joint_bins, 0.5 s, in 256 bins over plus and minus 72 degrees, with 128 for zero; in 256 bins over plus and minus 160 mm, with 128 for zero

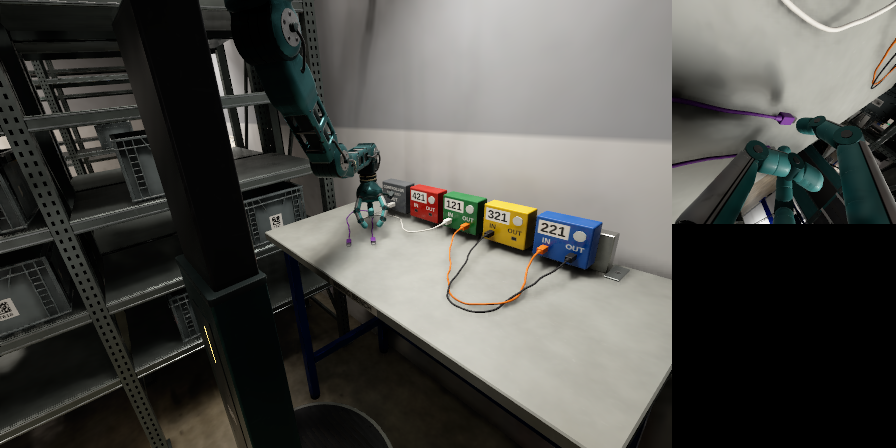R joints -26 28 63 0 -90 156, 425 125 49, -42 -49 -76, -49 -58 64, 37, tips 0 30 106, 22 13 153, -22 13 153. Torso joints 836. Base. Camera -265 -636 479, 54 75 -38, 78 -61 -10

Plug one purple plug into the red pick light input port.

129 125 129 128 130 128 64 128 128 128 128 128 128 128 128 128 128 128 128 128
